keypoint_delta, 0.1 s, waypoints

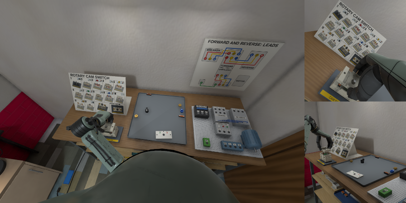R -302 718 364, 0 100 0, 12 0 99, 51, tips 19 21 148, 27 91 150, 5 91 150, -16 85 145. Base. Camera 833, 0 79 61, 100 0 0

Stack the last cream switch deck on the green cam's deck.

R500502500502500515498499486t500514498i500492499m500493499r500500500 B501500500
